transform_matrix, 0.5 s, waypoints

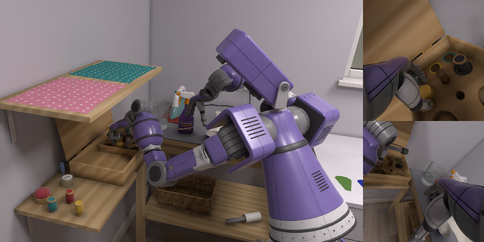R 413 76 183, 0 0 -100, 100 0 0, 96, tips 15 -12 123, 21 106 124, 4 106 125, -13 107 122. L 617 335 43, 4 3 -100, -81 -58 -5, 42, tips 15 -18 124, 24 -76 125, 6 -76 125, -10 -40 66. Base. Camera -486 836 676, 73 -56 -40, -58 -81 6
right matrix: 0.000 1.000 0.000 0.413 1.000 0.000 0.000 0.076 0.000 0.000 -1.000 0.183; gripper: 0.096; thumb: 0.015 -0.012 0.123; index: 0.021 0.106 0.124; middle: 0.004 0.106 0.125; ring: -0.013 0.107 0.122
left matrix: 0.583 -0.812 0.037 0.617 -0.813 -0.582 0.026 0.335 0.000 -0.046 -0.999 0.043; gripper: 0.042; thumb: 0.015 -0.018 0.124; index: 0.024 -0.076 0.125; middle: 0.006 -0.076 0.125; ring: -0.010 -0.040 0.066
base: 0.000 0.000 0.000

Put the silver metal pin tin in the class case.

left matrix: 0.516 -0.850 0.109 0.589 -0.857 -0.512 0.062 0.367 0.003 -0.125 -0.992 0.095; gripper: 0.054; thumb: 0.015 -0.012 0.124; index: 0.024 -0.081 0.125; middle: 0.006 -0.081 0.125; ring: -0.010 -0.040 0.065
